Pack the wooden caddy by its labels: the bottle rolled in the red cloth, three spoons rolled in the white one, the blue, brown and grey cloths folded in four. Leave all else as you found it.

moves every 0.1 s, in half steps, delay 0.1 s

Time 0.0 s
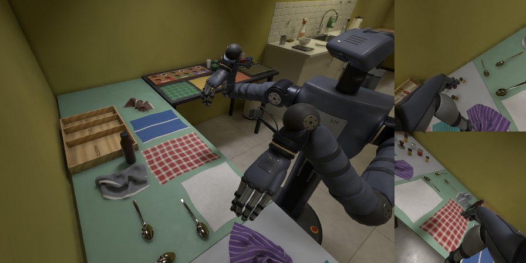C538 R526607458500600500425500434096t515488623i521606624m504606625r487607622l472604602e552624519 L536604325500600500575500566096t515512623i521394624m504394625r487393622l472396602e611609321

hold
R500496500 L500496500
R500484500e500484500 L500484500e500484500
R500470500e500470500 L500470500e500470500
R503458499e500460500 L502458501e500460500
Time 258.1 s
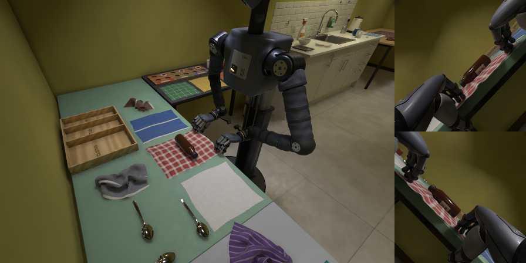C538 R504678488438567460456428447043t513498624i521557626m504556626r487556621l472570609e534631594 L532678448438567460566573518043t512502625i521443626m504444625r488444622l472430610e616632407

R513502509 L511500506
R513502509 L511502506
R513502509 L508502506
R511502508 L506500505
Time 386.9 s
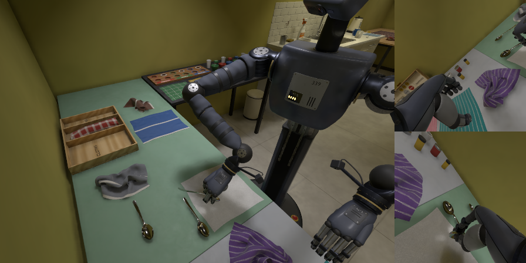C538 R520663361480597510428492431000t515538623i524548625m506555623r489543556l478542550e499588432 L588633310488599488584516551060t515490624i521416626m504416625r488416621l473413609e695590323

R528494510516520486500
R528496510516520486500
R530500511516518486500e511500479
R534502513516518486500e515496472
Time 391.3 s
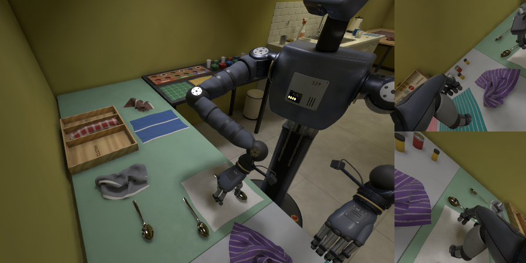C538 R532660360502600505410504456058t515510624i523584625m506583625r490540566l478539560e502589427 L588633310488599487584516551060t515490624i521416626m504416625r488416621l473413609e695590323

R500500500
hold
hold
hold
R506500514498496499500t500492500i500508500m500508500
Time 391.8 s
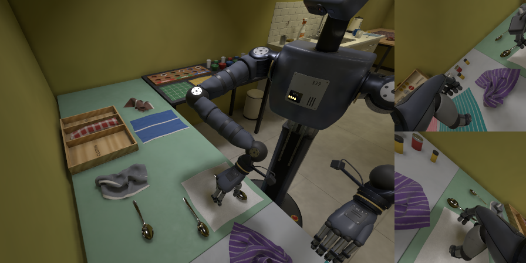C538 R532660360501600505410503456058t515510624i523584625m506583625r490540566l478539560e502589427 L588633310488599488584516551060t515490624i521416626m504416625r488416621l473413609e695590323

R511502531499494497500t500490500i500510500m500510500
R513506548500494496500
R517508554498492495500
R516512551498490495500
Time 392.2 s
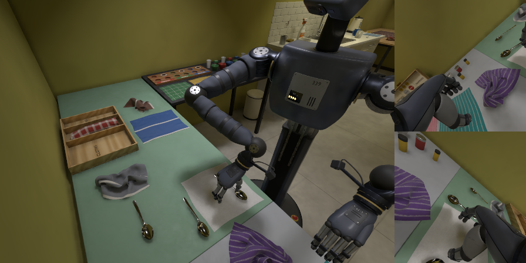C538 R535661369504600504413505451077t515501624i523593625m506593625r490540566l478539560e499590434 L588633310488599488584516551060t515490624i521416626m504416625r488416621l473413609e695590323

R514516543498490495500e490502528
R510522532
R507526522501496498500
R506528514
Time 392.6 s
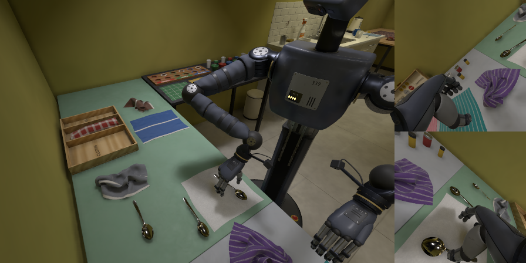C538 R537665376506600503415507447078t515500624i523593625m506593625r490540566l478539560e497592439 L588633310488599488584516551060t515490624i521416626m504416625r488416621l473413609e695590323

R503522508500500500500
R502512505
hold
hold
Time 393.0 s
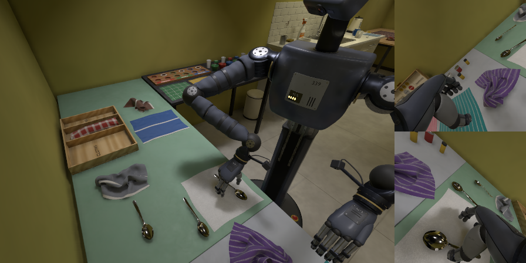C538 R538669378506600503416507447078t515500624i523593625m506593625r490540566l478539560e498594440 L588633310488599488584516551060t515490624i521416626m504416625r488416621l473413609e695590323

R500500500
hold
R500504500
R500510500
R500516500
R498520499
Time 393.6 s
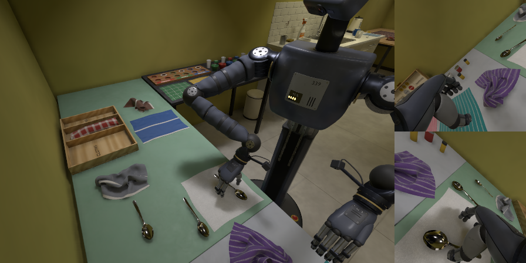C538 R538671378506600504416507446078t515500624i523593625m506593625r490540566l478539560e498595440 L588633310488599488584516551060t515490624i521416626m504416625r488416621l473413609e695590323

R498520499
R500518500
R500512500
R500508500
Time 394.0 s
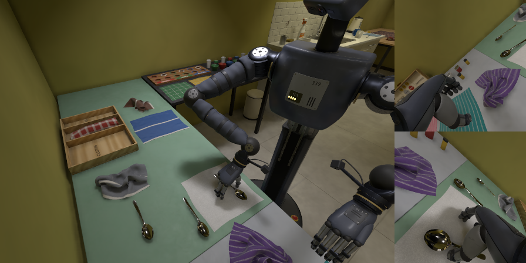C538 R538675378506600504416507447078t515500624i523593625m506593625r490540566l478539560e499597440 L588633310488599488584516551060t515490624i521416626m504416625r488416621l473413609e695590323

R500504500
hold
hold
Rt503516500
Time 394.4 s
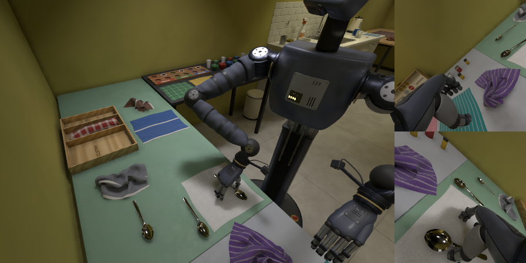C538 R538675378506600503416507447078t515500624i523593625m506593625r490540566l478539560e499597440 L588633310488599488584516551060t515490624i521416626m504416625r488416621l473413609e695590323

Rt503525501
hold
Rt502519500
Rt502516499
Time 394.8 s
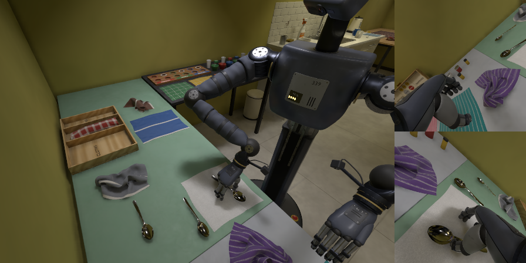C538 R538675378506600503416507447053t518525625i523593625m506593625r490540566l478539560e499597440 L588633310488599488584516551060t515490624i521416626m504416625r488416621l473413609e695590323

Rt501511499
hold
hold
hold
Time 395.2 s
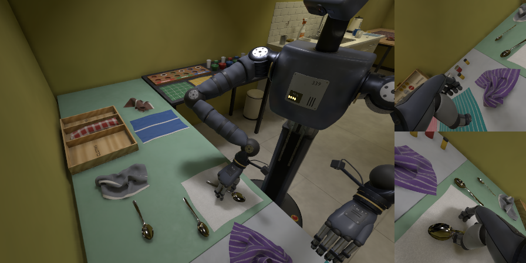C538 R538675378506600503416507447042t519536624i523593625m506593625r490540566l478539560e499597440 L588633310488599488584516551060t515490624i521416626m504416625r488416621l473413609e695590323

hold
R501500503496502503500e498498499
R499498506488504505500e501502503
R499496506486506506500
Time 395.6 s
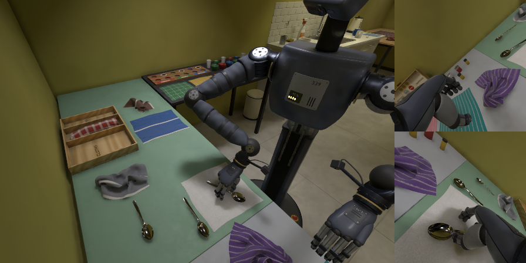C538 R538675378504600499415503447042t519536624i523593625m506593625r490540566l478539560e499598440 L588633310488599488584516551060t515490624i521416626m504416625r488416621l473413609e695590323

R499496506488506505500
R500498504492504503500
hold
R500500500
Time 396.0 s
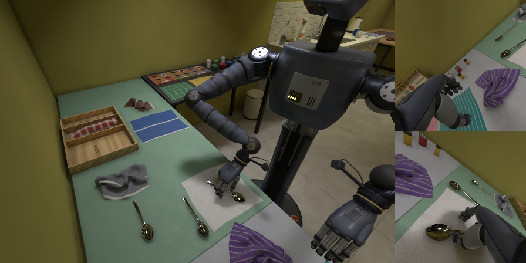C538 R537675379501600493413497450042t519536624i523593625m506593625r490540566l478539560e500599442 L588633310488599488584516551060t515490624i521416626m504416625r488416621l473413609e695590323

hold
hold
Ri498490500m498490500
Ri498488501m497490501
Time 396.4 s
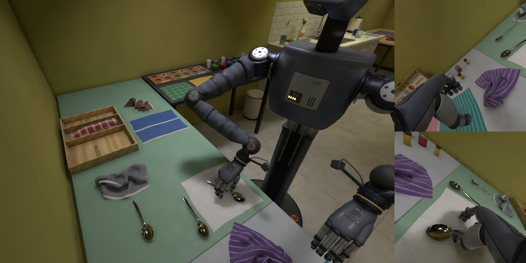C538 R537675379501600493413497450040t519536624i523591625m506591625r490540566l478539560e500599442 L588633310488599488584516551060t515490624i521416626m504416625r488416621l473413609e695590323

Ri499489501m498491501
Ri500491501m500491501
Ri500490500m500491500
Ri499490499m500490499
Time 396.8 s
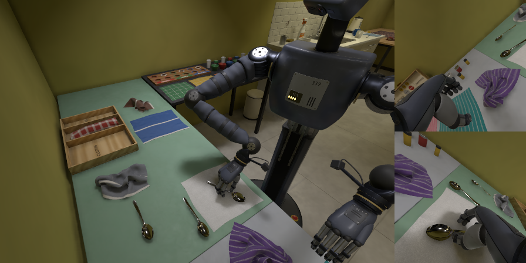C538 R537675379501600493413497450024t519536624i522575626m504576626r490540566l478539560e500599442 L588633310488599488584516551060t515490624i521416626m504416625r488416621l473413609e695590323

Ri499491499m500490499
hold
hold
hold
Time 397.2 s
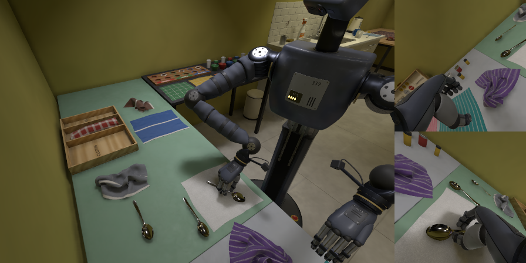C538 R537675379501600493413497450016t519536624i521568625m504568625r490540566l478539560e500599442 L588633310488599488584516551060t515490624i521416626m504416625r488416621l473413609e695590323

Rm500499500
hold
Rt500501501i500494501m500493500
Ri500494500
Rt500501500i500494500m500493500
Ri500495500m500495500
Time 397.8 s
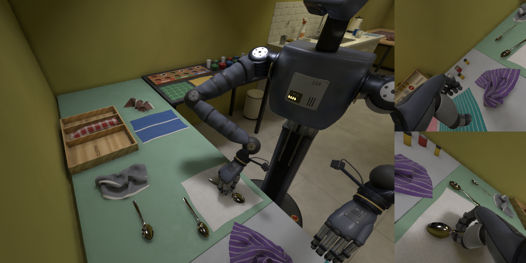C538 R537675379501600493413497450009t519537625i521561626m504561626r490540566l478539560e500599442 L588633310488599488584516551060t515490624i521416626m504416625r488416621l473413609e695590323

Ri500496500
Rt499501500
Rt500501500
Rt499501500
Rt498501500
Rt497502499m500500499
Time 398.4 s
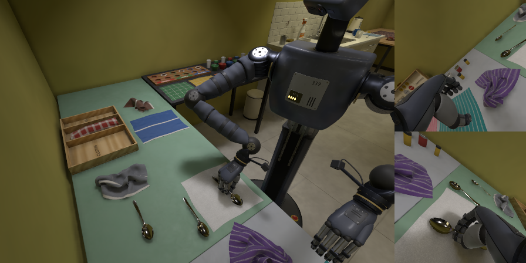C538 R537675379501600493413497450006t518537625i521558626m504558626r490540566l478539560e500599442 L588633310488599488584516551060t515490624i521416626m504416625r488416621l473413609e695590323

hold
Rt498502498m501499498
Rt498501499m501499499
Rt498500499m500500501
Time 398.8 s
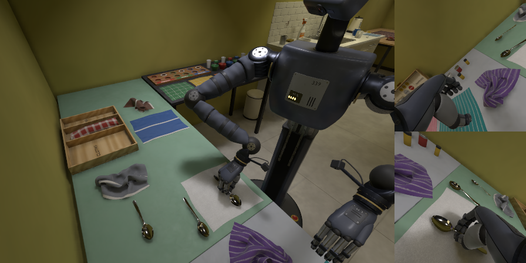C538 R537675379501600493413497450004t515539624i521558626m505558624r490540566l478539560e500599442 L588633310488599488584516551060t515490624i521416626m504416625r488416621l473413609e695590323

Rt498501500
hold
Rt501491501i503505500m502505500
R500496500t502486501i502510500m502508500
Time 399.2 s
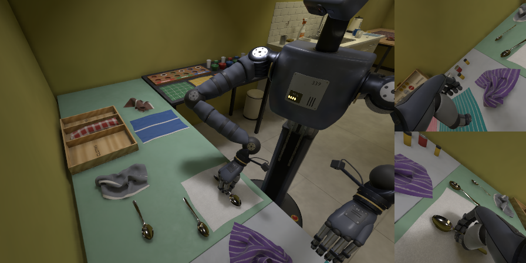C538 R537675379501600493413497450007t514537624i521559626m504559626r490540566l478539560e500599442 L588633310488599488584516551060t515490624i521416626m504416625r488416621l473413609e695590323

R500494500t502488501i503508500
R500492500t500495500i501504500
R500494500
Rt500501500
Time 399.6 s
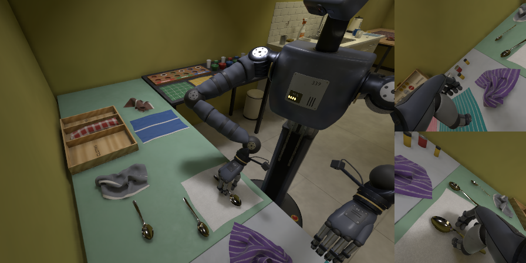C538 R537673379501600493413497450025t515527625i524567626m506566626r490540566l478539560e499598442 L588633310488599488584516551060t515490624i521416626m504416625r488416621l473413609e695590323

Rt500501500
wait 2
R496478498
R489460494
R477464483499500502500
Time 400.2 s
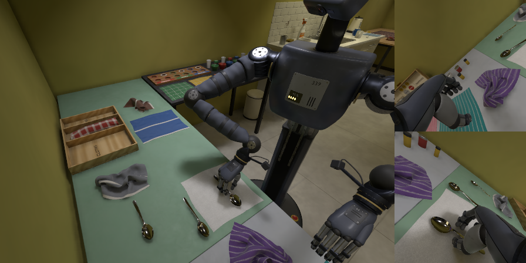C538 R537670378501600493413497450024t515527624i524567626m506566626r490540566l478539560e498596442 L588633310488599488584516551060t515490624i521416626m504416625r488416621l473413609e695590323

R466478473e490474497
R456488459497500501500e491474495
R446494447e494480495
R441496440496500503500e497482489
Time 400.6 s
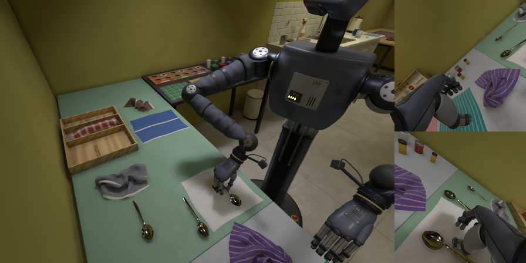C538 R528666371500600491413496450024t515527624i524567626m506566626r490540566l478539560e496591441 L588633310488599488584516551060t515490624i521416626m504416625r488416621l473413609e695590323

R437496435495502502500e500486487
R434496436495502502500e500488487
R436498442e503492486
R442504452497500501500e504498488
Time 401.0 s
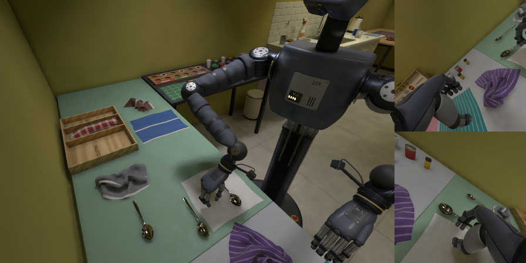C538 R514665357499599489413494451024t515527624i524567626m506566626r490540566l478539560e497589438 L588633310488599488584516551060t515490624i521416626m504416625r488416621l473413609e695590323

R450508462e504498488
R464510474
R477510483
R489506492
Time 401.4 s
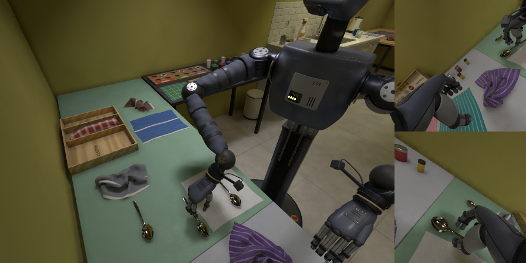C538 R504667349499599488413493451024t515527624i524567626m506566626r490540566l478539560e498589436 L588633310488599488584516551060t515490624i521416626m504416625r488416621l473413609e695590323

hold
hold
hold
R499502502498500504500t500503499i500498499m500498499
R502506501498500508500t500507498i499496499m500496498r500500498l501501498
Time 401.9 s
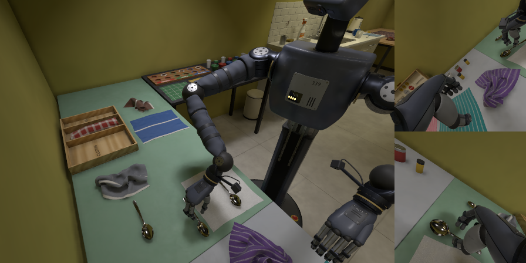C538 R503668348498599487413492451023t515528624i524566625m506566625r490540566l478539560e498589436 L588633310488599488584516551060t515490624i521416626m504416625r488416621l473413609e695590323

R504510502497502510500t500501500i500499500m500499500r500501500l501500500
R502514501496502512500t500503500i500498500m500498500r500500499l500500499
R502516501495502513500t500505499i500498499m500498499r500500497l500500497
R503518499495502513500t501507498i500497499m500497499r500500497l501500497
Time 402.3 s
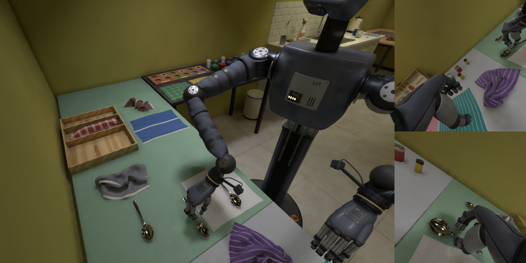C538 R504670348489598485414483452015t515533623i524563625m506563624r490540564l479539558e500592434 L588633310488599488584516551060t515490624i521416626m504416625r488416621l473413609e695590323

R502518501497502510500t500498500i500501500m500500501r500500502l500500502
R502516501497500505500t500500501i500500501m500499500r500500502l500500502
R502512501498500504500t500502500i500499500m500498499r500501498l500501499
R500510500t500497501i500500501m500501500r500500501l500500501
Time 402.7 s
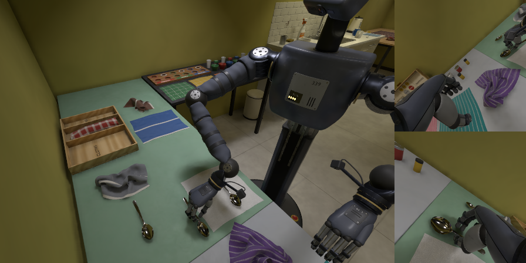C538 R504674348484597483414478453013t515534623i524563625m506562624r490540565l479539559e501596433 L588633310488599488584516551060t515490624i521416626m504416625r488416621l473413609e695590323

R500506500
Rr500500502l500500502
Rr500500501
hold
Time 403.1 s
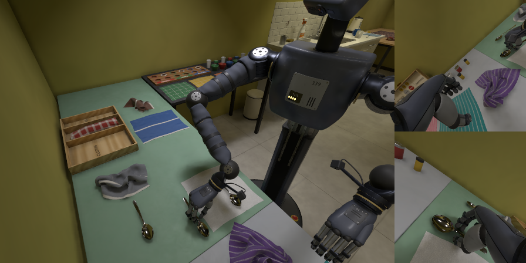C538 R504675348483597483414477453017t515531624i524563626m506563625r490540566l478539559e502596433 L588633310488599488584516551060t515490624i521416626m504416625r488416621l473413609e695590323

Rt499501501i499498500m499498500
hold
Rt500502500i499498500
Rt501504500i499498500m499498500
Rt501505500i499498500m499498500
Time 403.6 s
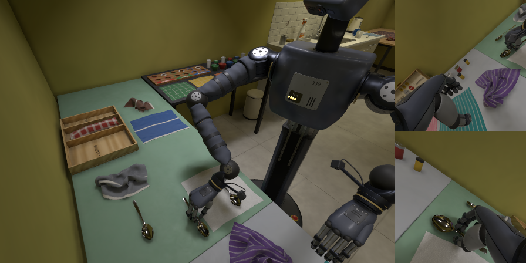C538 R504675348483597483414477453013t515533625i522561626m505561625r490540566l478539559e502596433 L588633310488599488584516551060t515490624i521416626m504416625r488416621l473413609e695590323

Ri499498500m499498500
Rt500503500i499498500m500498500
Ri499498499m500498500
Rm500498500
Ri500499500
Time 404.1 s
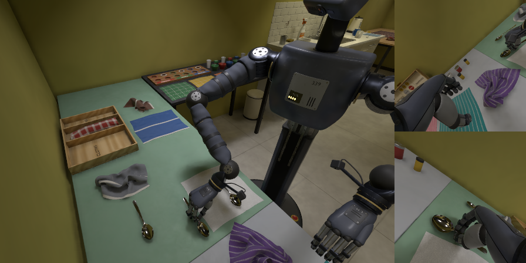C538 R504675348483597483414477453005t515537625i521557625m504557625r490540566l478539559e502596433 L588633310488599488584516551060t515490624i521416626m504416625r488416621l473413609e695590323

Ri500498500
Ri500499500
hold
Rt501505498i500498500m500498500
Rt501507498i501498500
Rt500508498
Rt500508498m500498500
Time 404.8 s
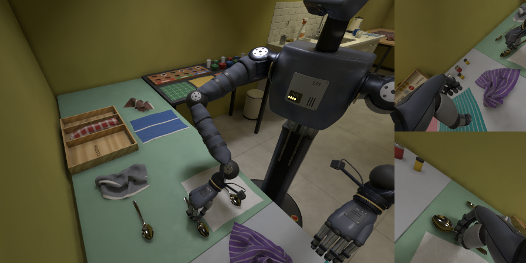C538 R504675348483597483414477453003t516539624i522557626m504557625r490540566l478539559e502596433 L588633310488599488584516551060t515490624i521416626m504416625r488416621l473413609e695590323

hold
Rt499507498i499498500
Rt499506498i499498500
Rt499503499i499498500m500497500
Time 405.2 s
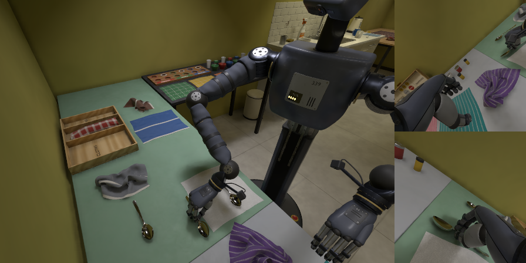C538 R504675348483597483414477453000t515544623i521557626m504556626r490540566l478539559e502596433 L588633310488599488584516551060t515490624i521416626m504416625r488416621l473413609e695590323

Rt499498500i499496499m500498500
Rt501497501i500497499
Rt501497501i500499500
Rm500500499
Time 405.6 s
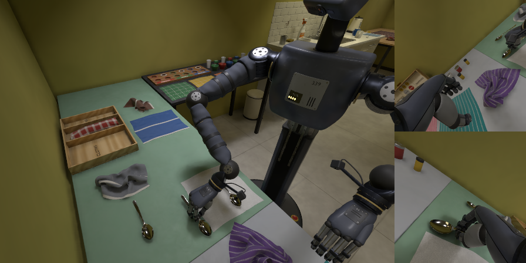C538 R504675348483597483414477453000t514542624i521555626m504554626r490540566l478539559e502596433 L588633310488599488584516551060t515490624i521416626m504416625r488416621l473413609e695590323

Rt501498500
Rt501499500i500501500m500501500
Rt501500500
hold
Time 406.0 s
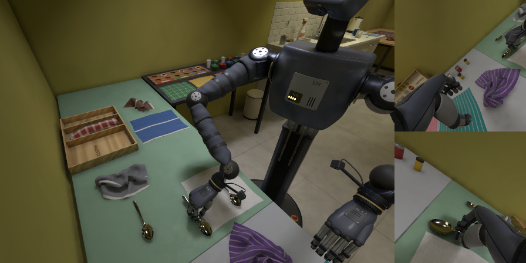C538 R504675348483597483414477453000t516540624i521555626m504554625r490540566l478539559e502596433 L588633310488599488584516551060t515490624i521416626m504416625r488416621l473413609e695590323

Ri500499500
hold
hold
Ri500501500m500498499r500499500
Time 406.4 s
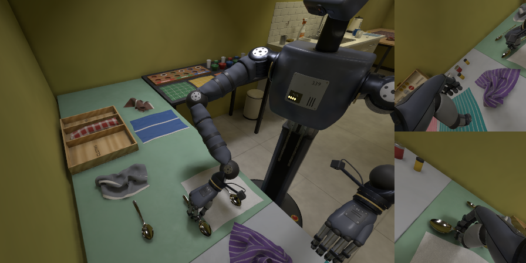C538 R504675348483597483414477453000t516541624i521555626m504555625r490540566l478539559e502596433 L588633310488599488584516551060t515490624i521416626m504416625r488416621l473413609e695590323

Rr499500502
hold
Ri500499500m500499499r500500502
Rm500499499r500500502
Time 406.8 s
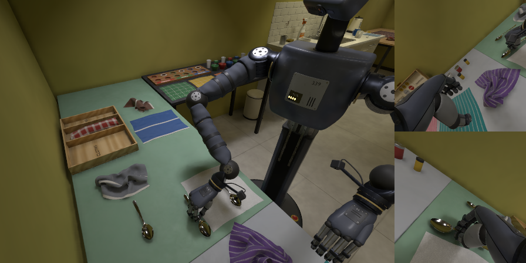C538 R504675348483597483414477453000t516540624i521556626m504553625r489540568l478539559e502596433 L588633310488599488584516551060t515490624i521416626m504416625r488416621l473413609e695590323

Rr500500502
Ri500501500r500500502
Rr500500502
Rr500500502
Ri500499500r500501502
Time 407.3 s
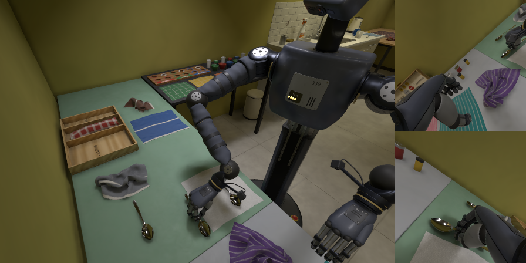C538 R504675348483597483414477453000t516540624i521556626m504553624r490540572l478539559e502596433 L588633310488599488584516551060t515490624i521416626m504416625r488416621l473413609e695590323

Rr500501502
Rr500500502
Ri500501500r500498500
Rr500499500
Rr500499501
Ri500499500
hold
Rr500499501
Ri500501500
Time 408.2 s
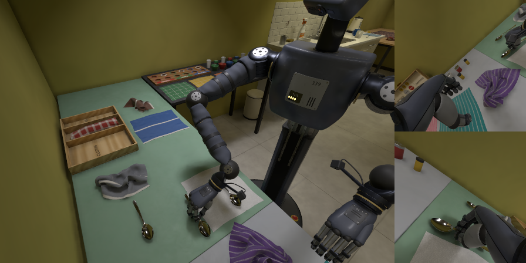C538 R504675348483597483414477453000t516540624i521555626m504553624r490538575l479539559e502596433 L588633310488599488584516551060t515490624i521416626m504416625r488416621l473413609e695590323

hold
Rr500500501
Ri500499500
Rr500500501
Ri500499500
Ri500501500r500499501
Ri500501500r500499502
hold
Ri500499500r500499502
Ri500498499r500499502
Ri500499500r500499502
Rr500500502
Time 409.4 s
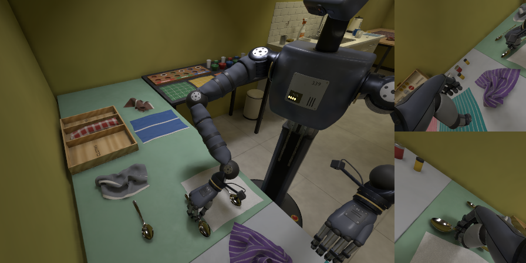C538 R504675348483597483414477453000t516540624i521555626m504553624r490536581l479539559e502596433 L588633310488599488584516551060t515490624i521416626m504416625r488416621l473413609e695590323

Ri500499500r500500502
Ri500501500r500500502
Rr500499502
Ri500501500
Ri500499500r500500503
Ri500499499
Rr500500503
hold
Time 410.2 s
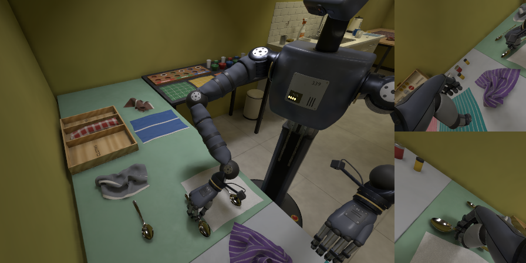C538 R504675348483597483414477453000t516540624i521554625m504553624r490535585l479539559e502596433 L588633310488599488584516551060t515490624i521416626m504416625r488416621l473413609e695590323

Ri500498499r500500502
Rr500500502
Rr500500502
Rt500502500i500497499r500500502
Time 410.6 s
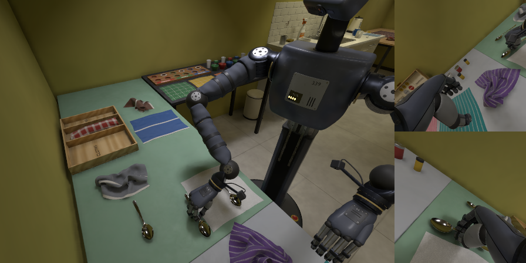C538 R504675348483597483414477453000t516540624i521554625m504553624r490535588l479539559e502596433 L588633310488599488584516551060t515490624i521416626m504416625r488416621l473413609e695590323

Rt500502499i500495498r500500502
Rt500503499i499494498r500500502
Rt500504498i499494498r500500502
Rt500502499i500498499r500500502
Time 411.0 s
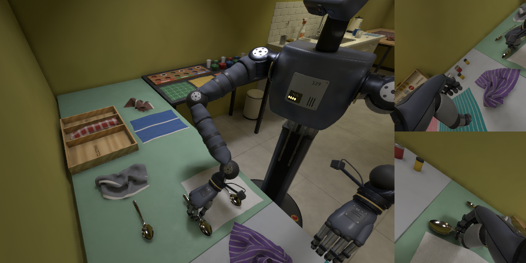C538 R504675348483597483414477453000t515540624i521551624m504553624r490535590l479539559e502596433 L588633310488599488584516551060t515490624i521416626m504416625r488416621l473413609e695590323

Rt500501500i501500500r500500502
Ri500501500r500500502
Rt501501500r500500502
Rr500501503
